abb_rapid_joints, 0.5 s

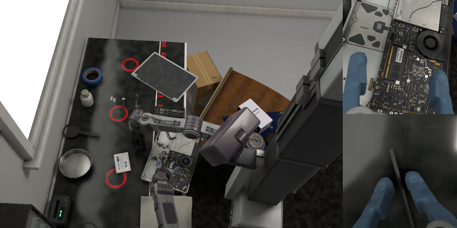R joints 103 2 -2 34 18 -62 42, 578 -297 17, 10 -18 -98, -87 -49 0, 14. L joints 110 16 73 95 29 -25 92, 379 -94 109, -6 -71 -70, -100 9 0, 72. Torso joints 305. Base. Camera 301 486 1491, 7 -53 -85, -98 -20 4
T_ROB_R: MoveAbsJ [103.3,1.8,-2.1,34.0,18.1,-62.2,42.1], vmax, fine, tool0;
T_ROB_R: g_MoveTo 14.0;
T_ROB_L: MoveAbsJ [110.2,15.7,73.5,94.5,28.6,-24.9,92.2], vmax, fine, tool0;
T_ROB_L: g_MoveTo 72.0;
Set_torso [305.2];
Set_base [0.0,0.0,0.0];

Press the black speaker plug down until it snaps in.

T_ROB_R: MoveAbsJ [102.7,1.9,-2.0,33.7,18.0,-61.9,42.3], vmax, fine, tool0;
T_ROB_R: g_MoveTo 0.0;
T_ROB_L: MoveAbsJ [110.2,15.8,73.5,94.6,28.6,-24.9,92.2], vmax, fine, tool0;
